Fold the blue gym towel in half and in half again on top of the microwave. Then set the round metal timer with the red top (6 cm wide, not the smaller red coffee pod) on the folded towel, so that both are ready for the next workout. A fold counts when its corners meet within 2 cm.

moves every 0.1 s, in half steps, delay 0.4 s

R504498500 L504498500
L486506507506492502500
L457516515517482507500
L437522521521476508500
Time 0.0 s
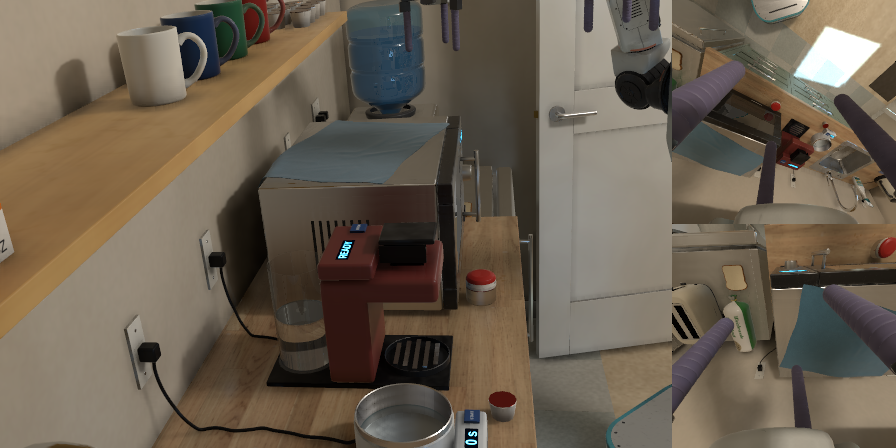C522 R551581710500600500557500418116e649528700 L630565625500600500557500418116e714534584

L431522521523474508500e459524489
L432524523523474508500e461526487
L434522525523474510497e467524488
L436520525523474510500e469524490
L436520523523474510496
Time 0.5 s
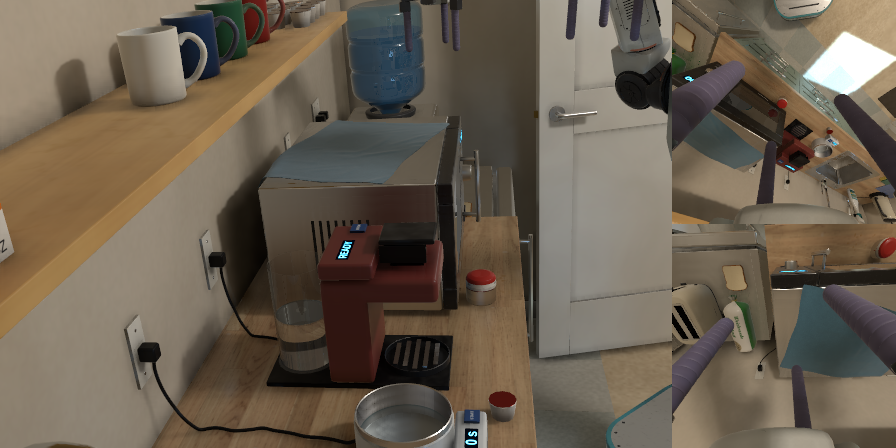C522 R551581710500600500557500418116e649527700 L617570630494599513569513429116e707537583

L434522523525474510500
L432520523525472512500
L431520521523472512500
L431520521523474510500e471524494
L431518521523474510500e469526494
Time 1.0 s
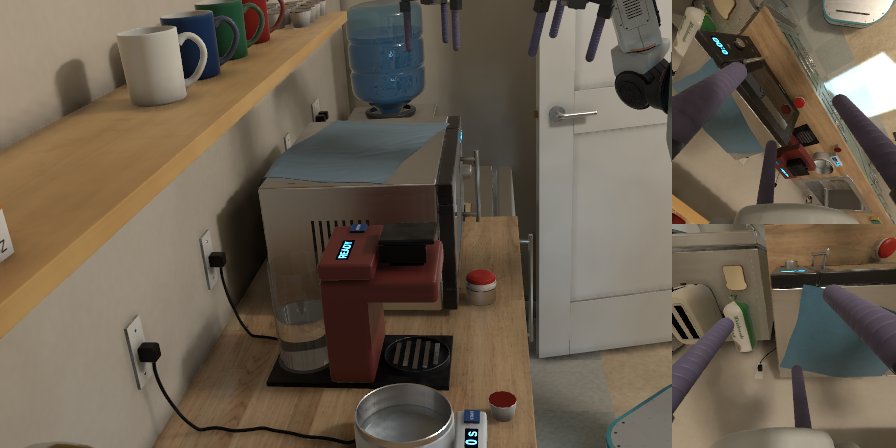C522 R551581710500600500557500418116e649527700 L598576636482593531582532453112e698543581

L431518521523474510497
L433518519525472510500
L433520519525472510500
L431518519523474510500
L431518519523474510500
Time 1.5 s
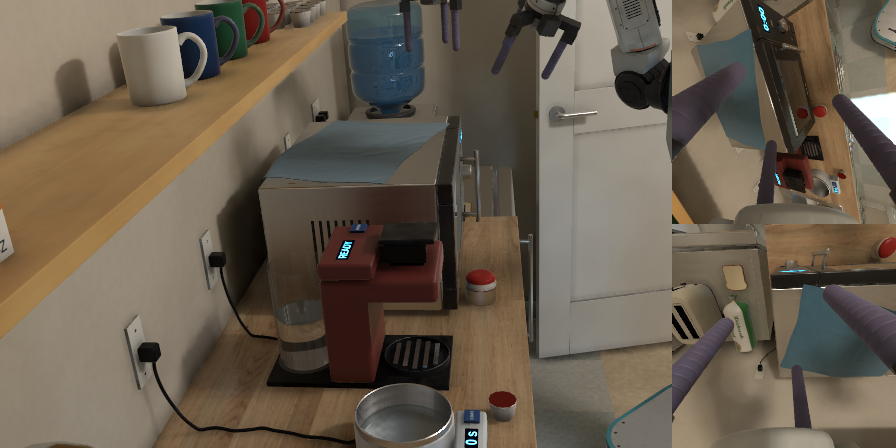C522 R551581710500600500557500418116e649527700 L578583642465583543587546483112e692548581

L431518519523472512500
L431518519523472512500e471524512
L433518519523472510500
L433518517523472510497
L433516517523474510500
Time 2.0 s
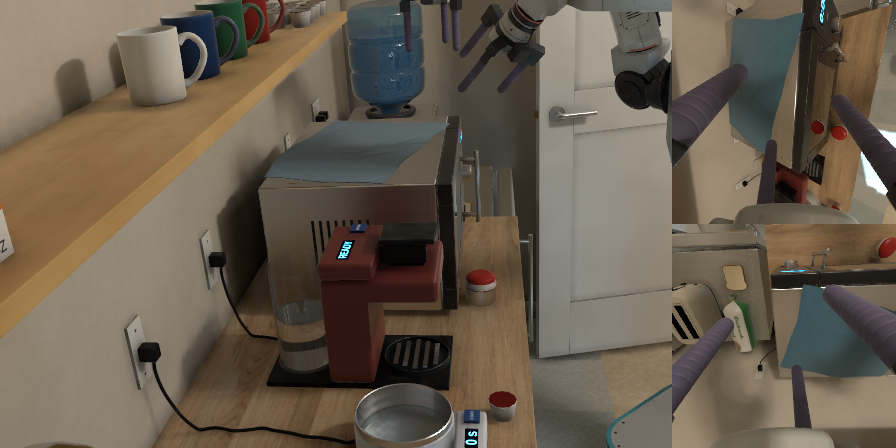C522 R551581710500600500557500418116e649527700 L558589648447569549583553517109e685552584

L433518517523474510500
L451512512517480509500e471526520
L480502504508490505500e482522499
Le489518489
L508496497e491520485
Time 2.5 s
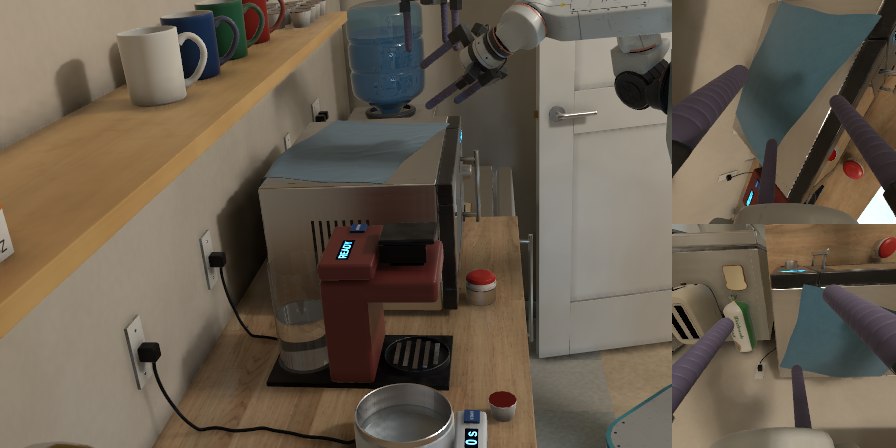C522 R551581710500600500557500418116e649528700 L538594653430554546571552548106e677558591

Le489524487
Le487526487
Le487526487
Le487526487
L488502503504494502500e482526501
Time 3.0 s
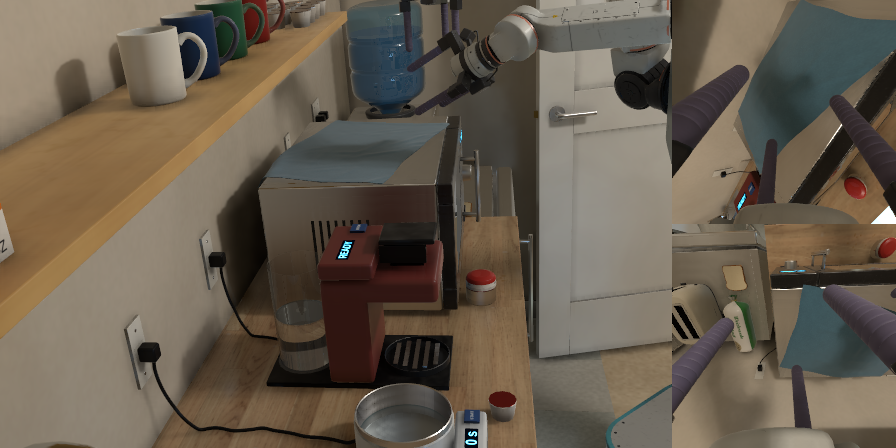C522 R552581709500600500557500418116e650527700 L536595653427551545568551552106e674562589

L459510509514482505500e474524528
L437524517519478509500
L425536520517480509500
L429542515512486505500
L441544510506492504500
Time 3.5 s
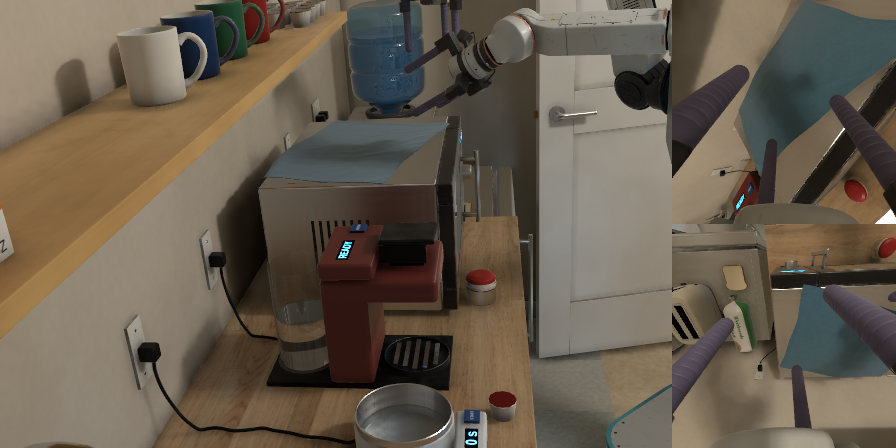C522 R551581709500600500557500418116e650527700 L531596654423548543564549559106e671568589

L450542508
L468530504
L490512501
hold
L508496499
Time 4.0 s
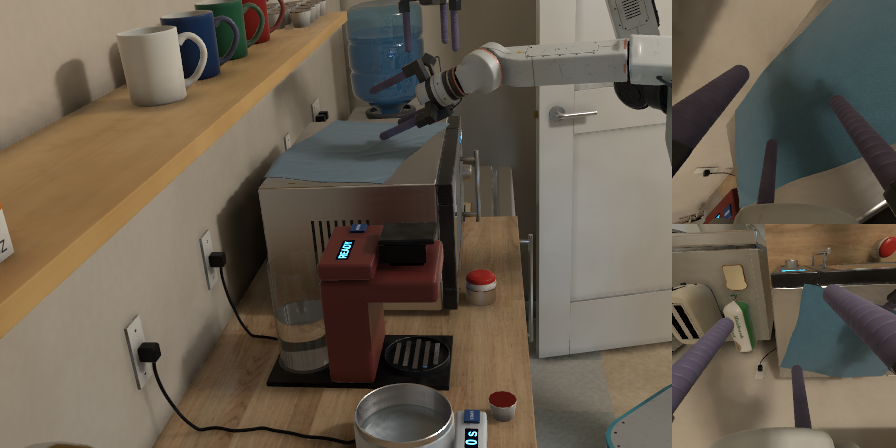C522 R551581710500600500557500418116e650527700 L511608658418541539556545570106e659584604

hold
hold
hold
hold
L510496499
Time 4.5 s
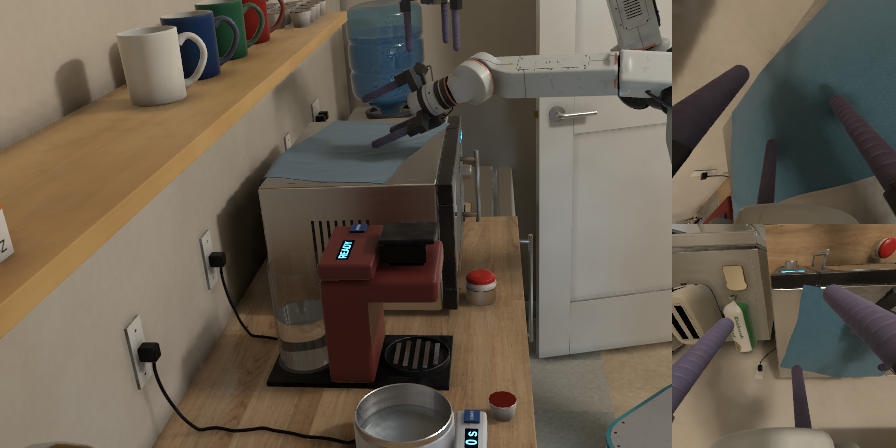C522 R552581710500600500557500418116e650527700 L510610659417541538555546570106e658587607

hold
hold
hold
hold
L506512500
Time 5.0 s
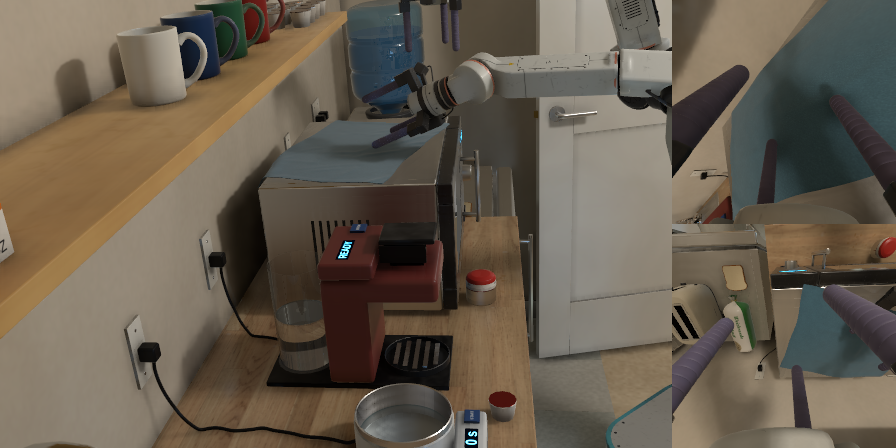C522 R551581710500600500557500418116e650527700 L510610658417541538555546570106e658586606

L506526500
L506526500
L506516500
L506512500
L506514500
L506516500
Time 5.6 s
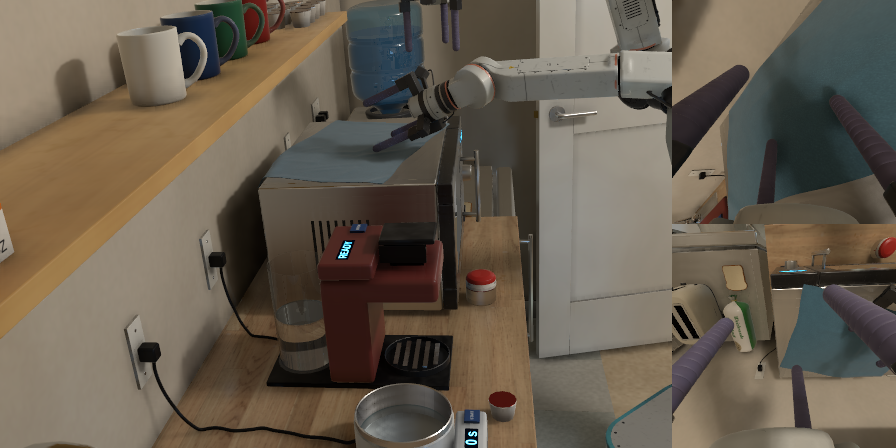C522 R551581710500600500557500418116e650527700 L510614659417541538555546570106e658587605

hold
hold
hold
hold
hold
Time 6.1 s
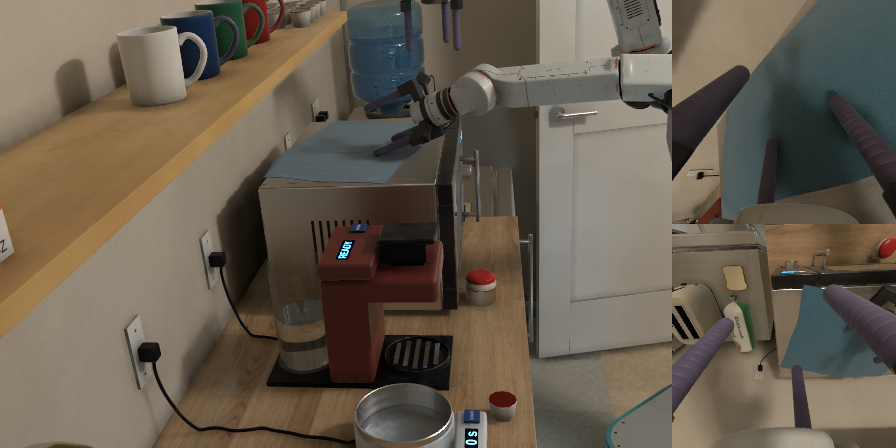C522 R552581710500600500557500418116e649527700 L510615658416539538554546570105e658587604

L506502504
L510492505
L510494503500502498500
L508500499
L508504499
L508506499500500500490
hold
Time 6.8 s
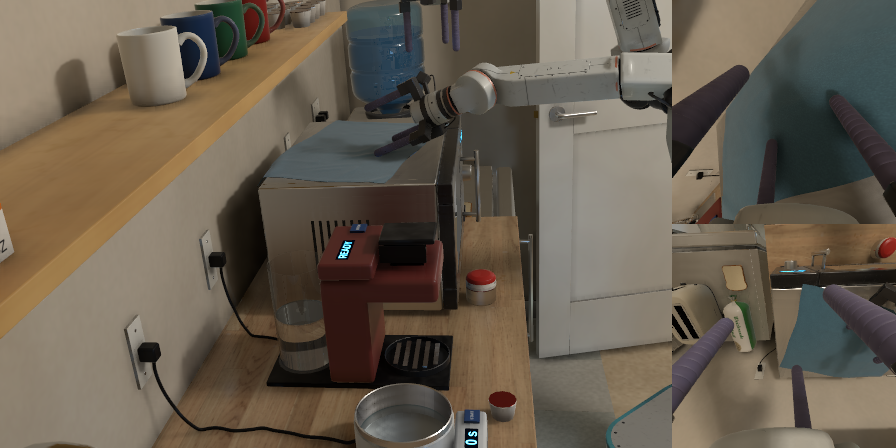C522 R551582709500600500557500418116e649527700 L511615659417540539555546570106e658586604

L506508502500500498490
L506508500500500498490
L506508500500500500490
L506506500500500500492
L506506500500500500490
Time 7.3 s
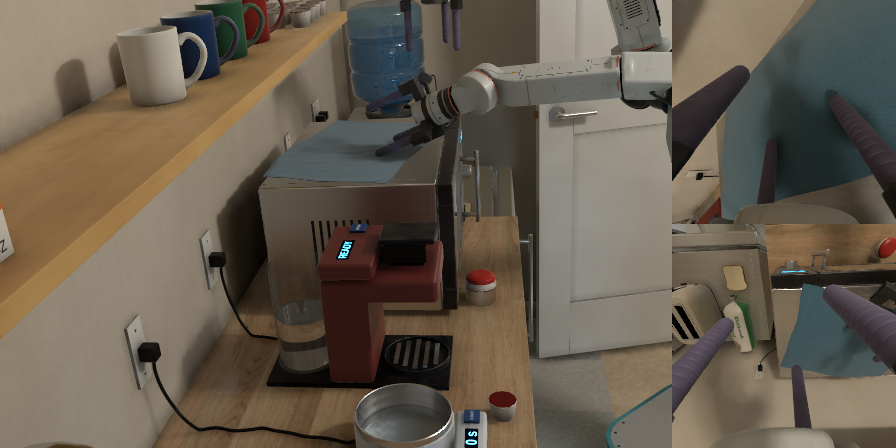C522 R552581710500600500557500418116e650527700 L511616659417540539555546570095e658586604

L506506500500500500492
L508506499500500498490
L508506501
L506506500500500500490
L506508500
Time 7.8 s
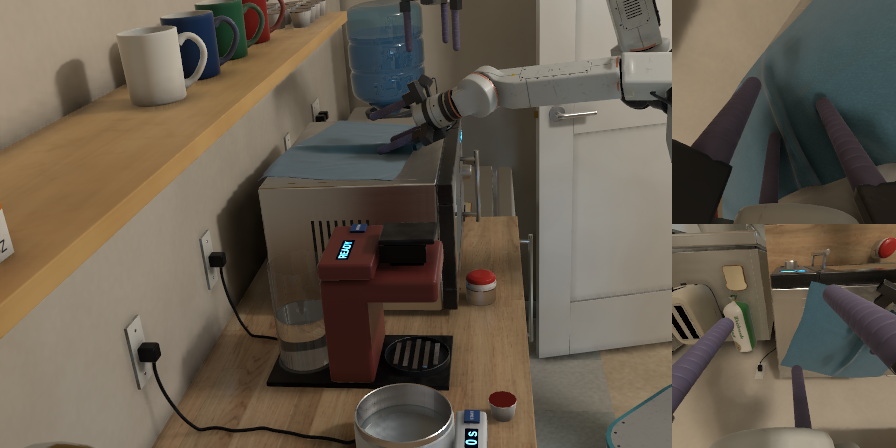C522 R551581710500600500557500418116e650527700 L512617659417540539555546570071e659586603

L506504500500500500492
L506506500
L506504500500500500492
L508506499
L508504497500500500492
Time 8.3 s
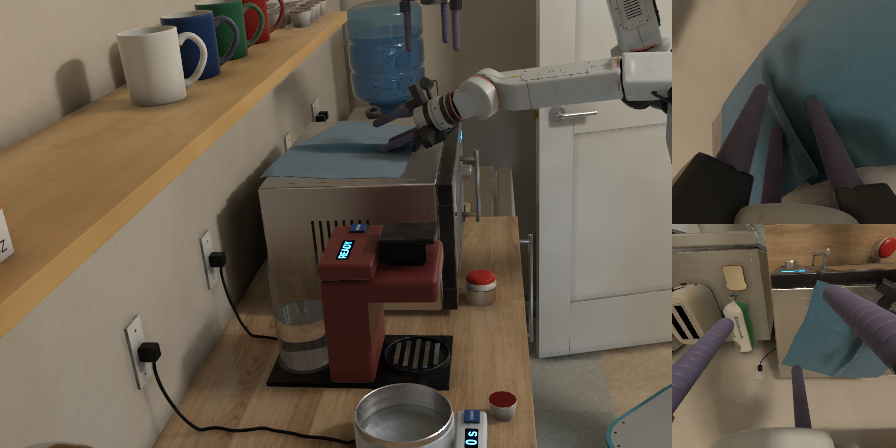C522 R551581710500600500557500418116e650527700 L512618658417540539555546570049e659585602

L506506498
L506504498498500498492
L506506500e496518498
L506504500500500500491e496518496
L506506498e496514498
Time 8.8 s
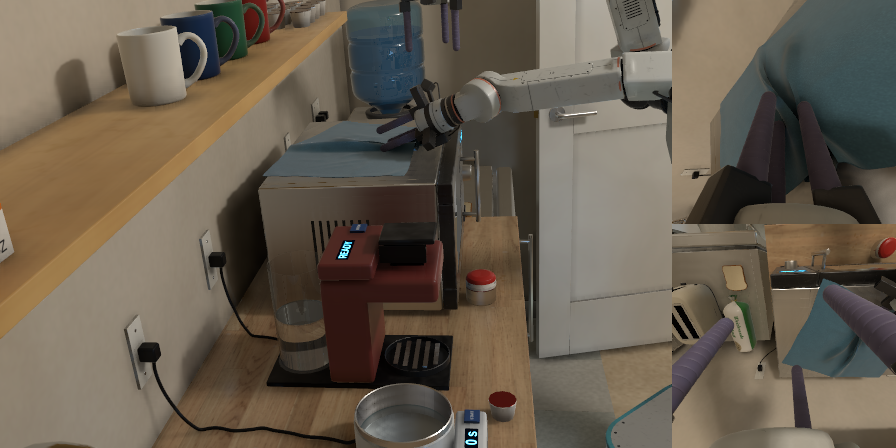C522 R551581710500600500557500418116e650527700 L513620658417540539555546570029e659585602

L506504500e496512500
L506504500e496510502
hold
hold
L506504500500500498494
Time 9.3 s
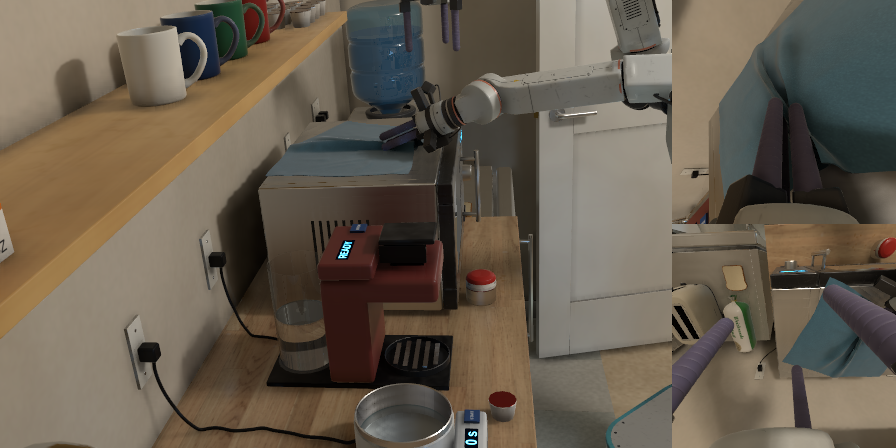C522 R551581710500600500557500418116e650527700 L513621658417540539555546570011e659586600

L506504500500500498494
L506506500500500498494
hold
L504504502498502500495
hold
L504504502500500498500
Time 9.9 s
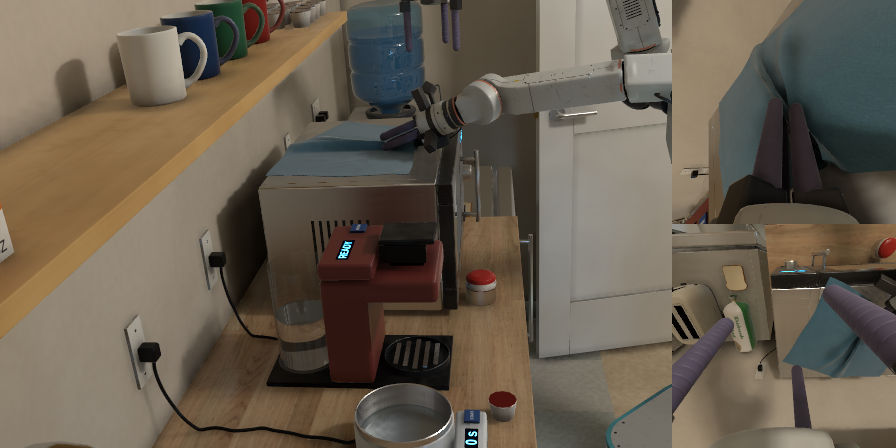C522 R551581710500600500557500418116e649527700 L513621658417540539555546570009e659585600

hold
L504502502
hold
hold
L504500502
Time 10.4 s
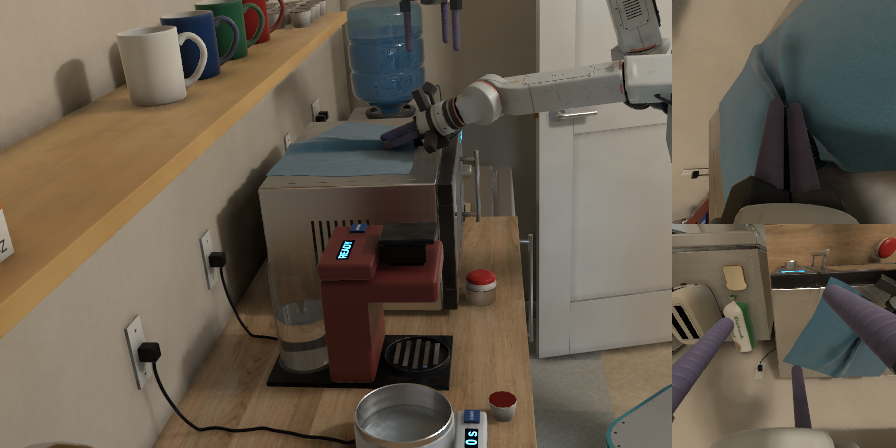C522 R551581710500600500557500418116e649527700 L513621658417540539555546570009e659586600

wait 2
R495504488500484500496 L514500497
R486510477500468500492 L523500492
R484512473500464500500 L533500485
R484512475500464502493 L543500481
R484512475500462502500 L551500480
R486510475500462500496 L552500478
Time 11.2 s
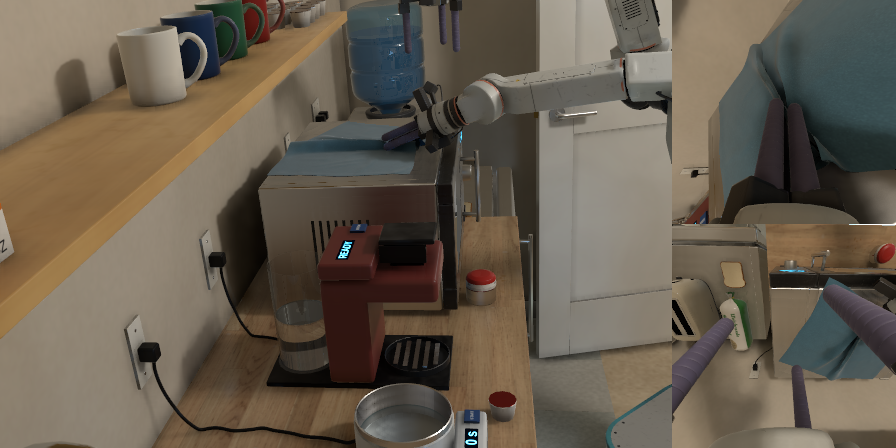C522 R549583707500600500566500425111e648528701 L515621657417540539555546570009e661583599

R484512475500464500500 L550500478
R484514473500464500496 L545500481
R484512473500464502500 L537500485
R484512475498464502496e474512500 L531500488500500500510
R484512475498464500500 L523500492500500502500
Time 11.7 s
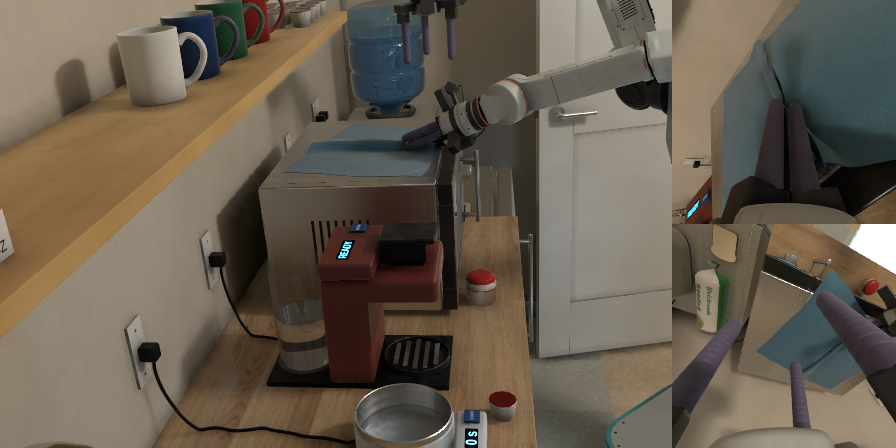C522 R544586700501600500588500453100e643529704 L527621651417540539555546570009e669569592

R484512473500464500496 L514498497502500506518
R482512475500464500500 L506500498505500510500
R482514475500464500496 L502500500507500512517
R482514475500464502500 L502496500507502514500e493516486
R484512473500464502496 L504500500507502514518e491520485
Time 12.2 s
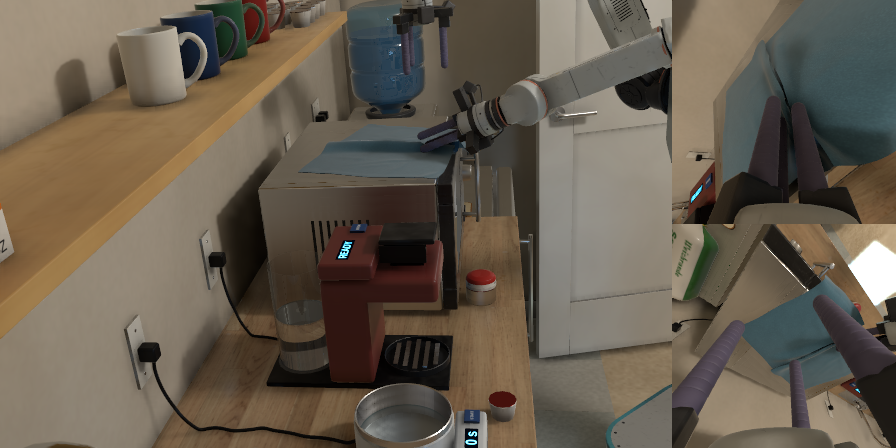C522 R539590693500600500599500487088e637532705 L534620649416537539553547571026e674562590

R484512473500464500500 L504496500507500516500e491520487
R482512475500464500496 L504500500507500516514
R482512475498464500500 L504498500509500517500
R484512475498464502496 L504500502507500516506
R484512475500462502500 L504500502507500514500
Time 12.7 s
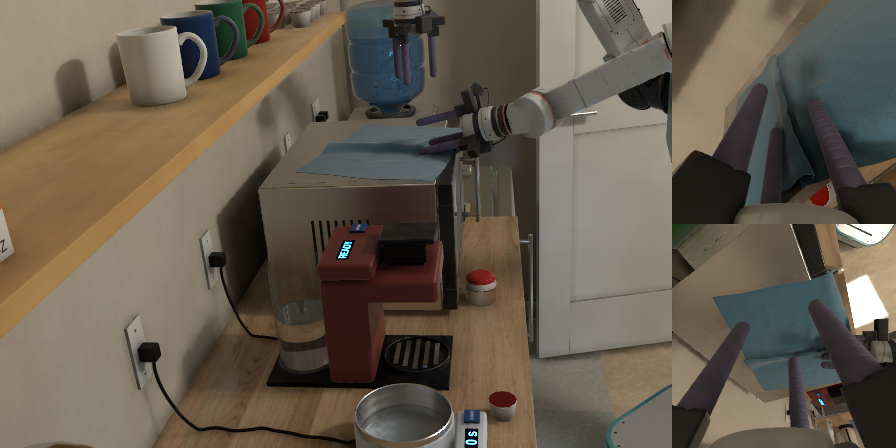C522 R533594686500600501597500522080e630535706 L534617648412522542547549574058e674563588

R484512477500466500500 L506502500505500512500
R491508485500480500500 L504502500502500506500
hold
hold
hold
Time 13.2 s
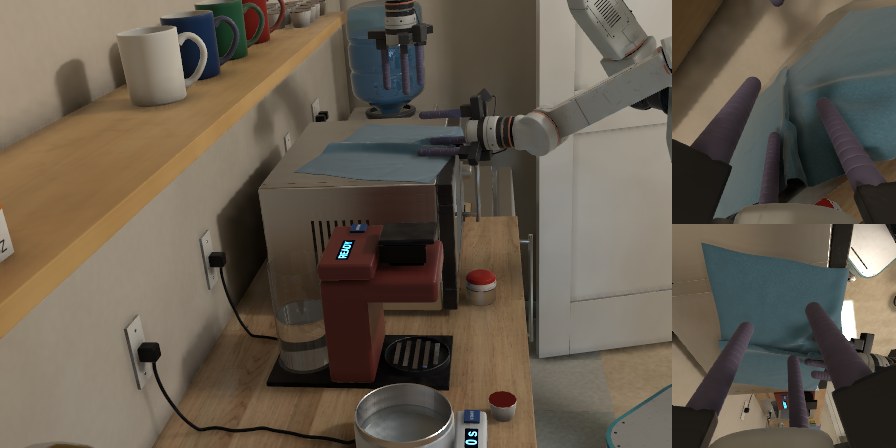C522 R528598680500600500584500555072e623540706 L534616648410506542539550577076e672567585

hold
R504498498
R506496498
R508496497
hold
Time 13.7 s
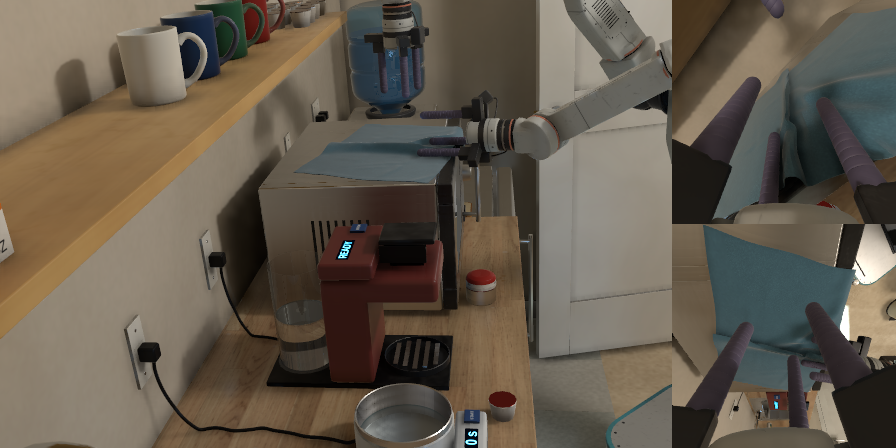C522 R527599679500600500582500557072e623540706 L534616648409505542539550577076e672567585

hold
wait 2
L504494500
L504486502500500500512
L504482506
L507488508
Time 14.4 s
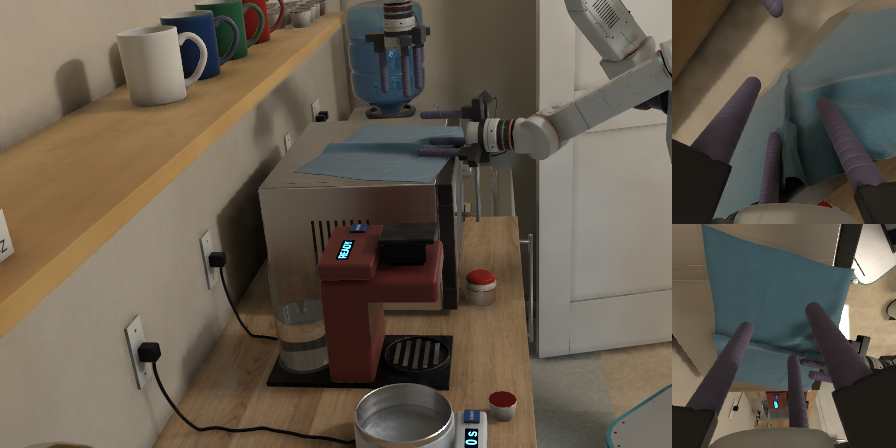C522 R528599679500600500582500557072e623540706 L534616648410505542539550577076e672567585

R506496500 L508498505
L506506502
L504508500e492510503
L502506498500500500491e492510503
L502506500e492510501
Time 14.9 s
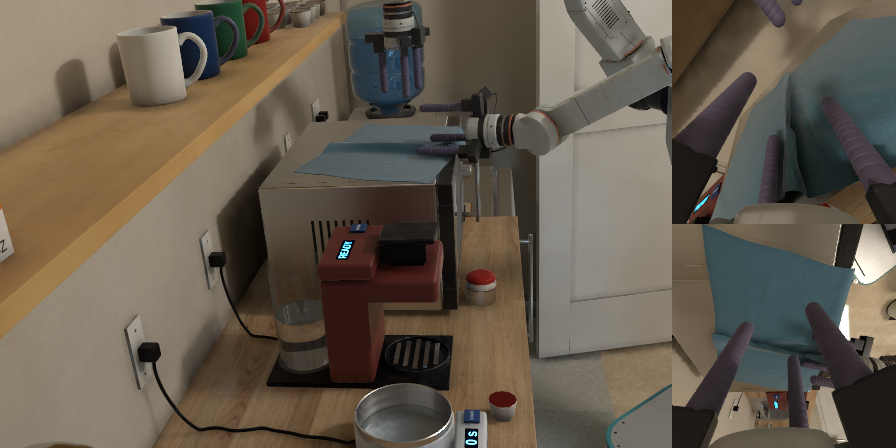C522 R528598679500600500582500557072e623540706 L535614649410505542539550577088e673566586

L504508500500500500490e494512498
L504506500500500500492e494512498
L504508500500500498490e494510498
L504506502500500498492e494510498
L504506502500502500490e494512498
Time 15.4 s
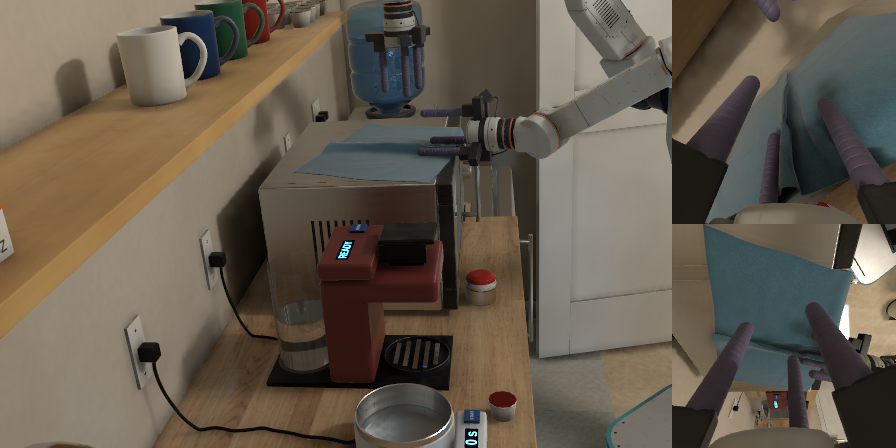C522 R528598679500600500582500557072e623540706 L535616649409505542539550578077e672567587

L504506502e494512498
L504506500500500500490e494510498
L504508500e494510498
L504504500500500500492e494510498
L504508500e494510498
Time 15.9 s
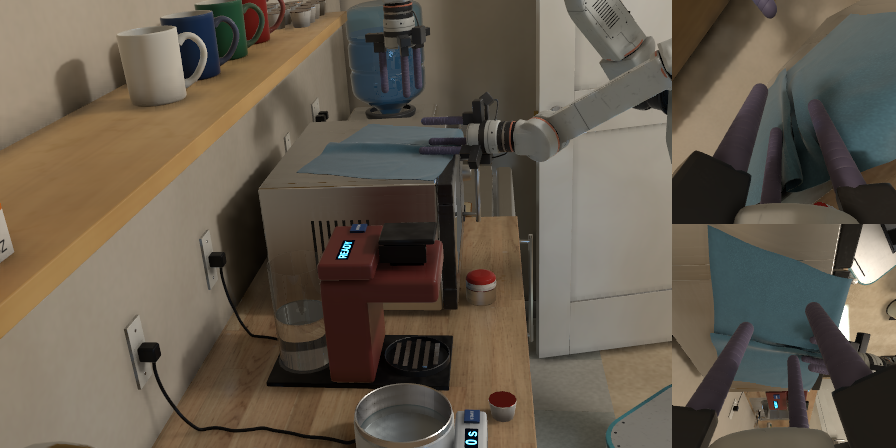C522 R528598679500600500582500557072e623540706 L535617649410505543539550577056e672567587

L504506500500500498490e496510498
Le496510498
L504504500500500500493
L504506500
L504504500500500500492
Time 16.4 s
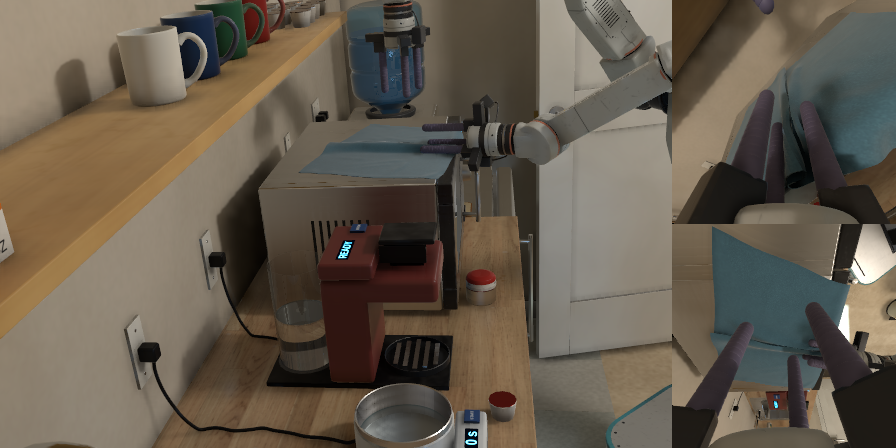C522 R528598679500600500582500557072e623540706 L535619649410505543539550577027e671568586

L504506500
L504506500
L504506502498500498493
L504506502498500498493
L504506502500500500495
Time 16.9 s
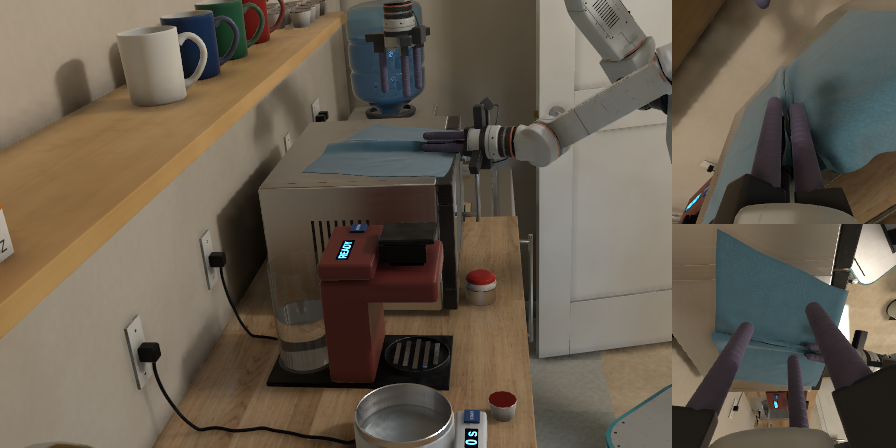C522 R528598679500600500582500557072e623540706 L535620649410505543539550578013e671569586

L504506500500500500495
L504504500500500498495
hold
hold
L504502500
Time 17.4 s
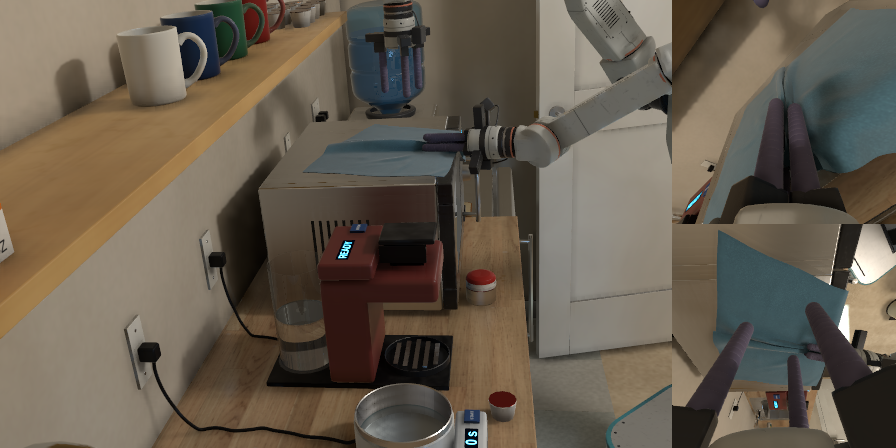C522 R528598679500600500582500557072e623540706 L535620649410505542539550577009e671569586

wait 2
R491510481500500500497 L516494495
R477520462500500500495 L527488490
R472526452 L531488484
R474526454 L531490484
R477524456 L533492485
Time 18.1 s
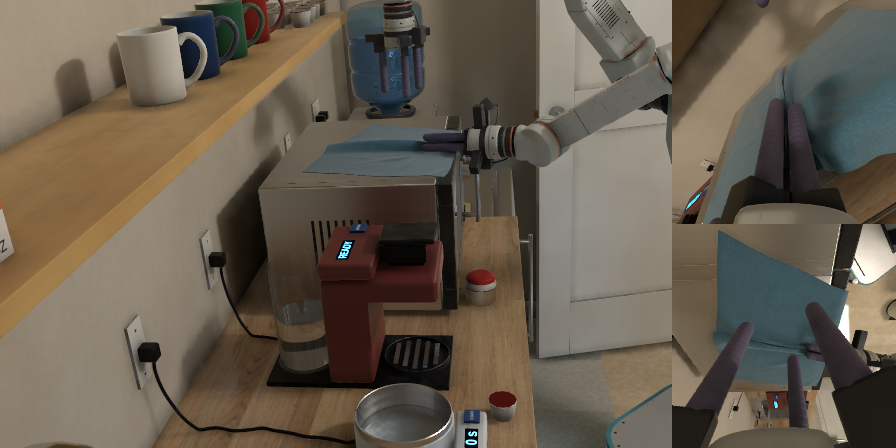C522 R527599677500600500582500557070e622541705 L536620649410506542539550577009e672568586

R477522458498500502495 L535494487
R475524458 L535494489
R477524460 L531494488
R486516475 L519498493
hold
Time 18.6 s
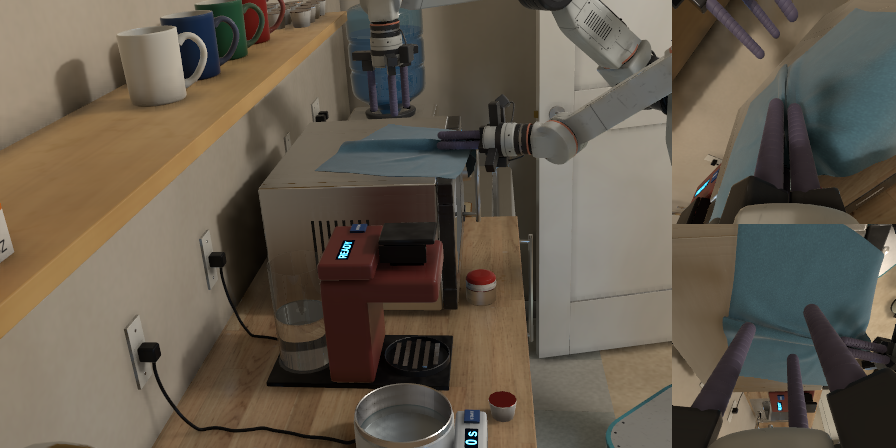C522 R518607664500600500582499557062e612552696 L544618645410506542539550577009e678562581

hold
hold
hold
L504498498
L502498496
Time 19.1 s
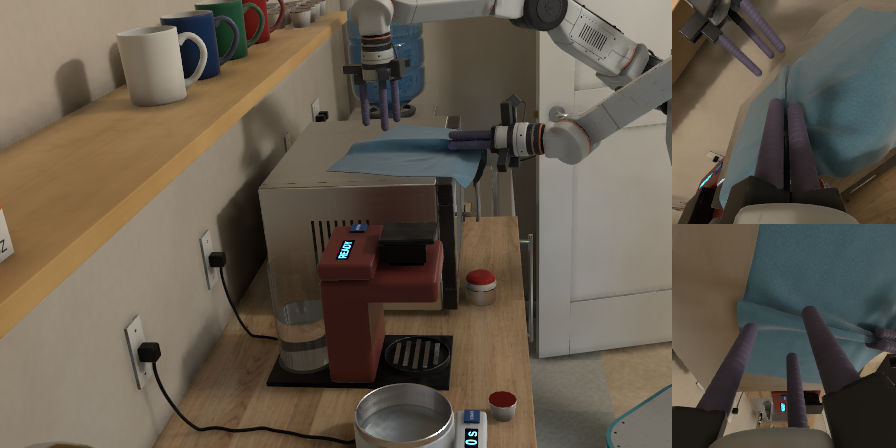C522 R514611659500600500582500557062e607559692 L548618643410506542539550577009e680561579

L502498496
hold
hold
hold
hold
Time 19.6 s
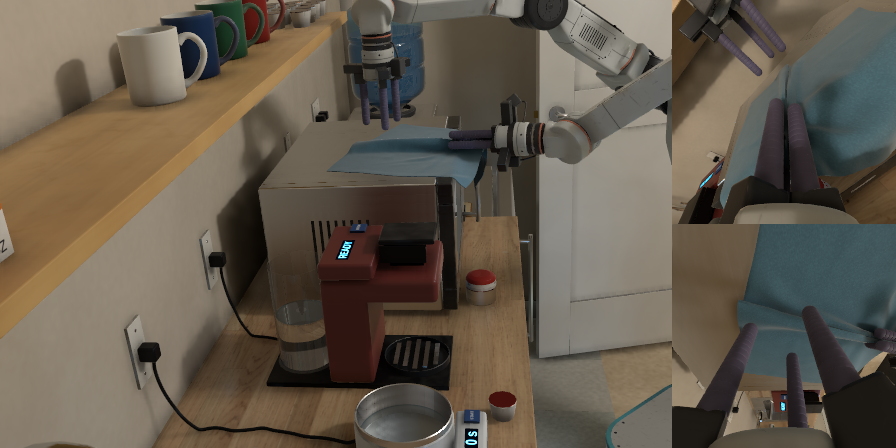C522 R514611659500600500582500557062e607559692 L548618643410506542539550577009e680561579

R506498500
hold
hold
R501510510502512504503
R495522518507524508504e499498508
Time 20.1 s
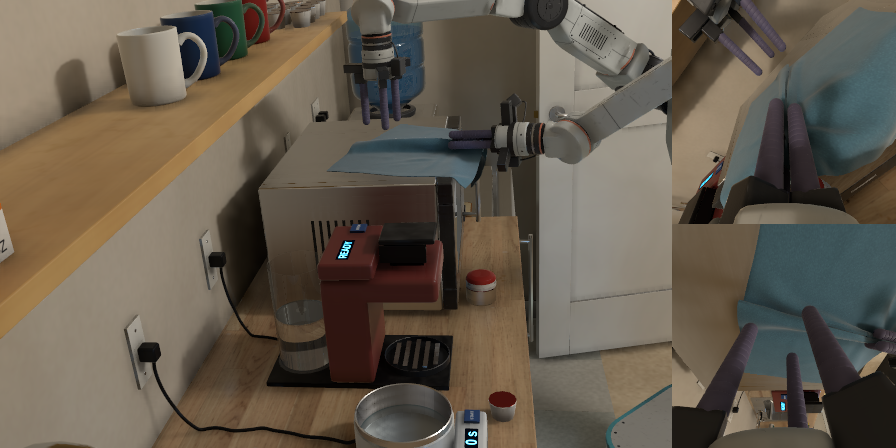C522 R514611659500600500582500557062e607559692 L548618643410506542539550577009e680561579

R492526521507528510500
R492524521505526510503
R495524516505520508500
R499522510504514506500
R502520504502508504500e492508505
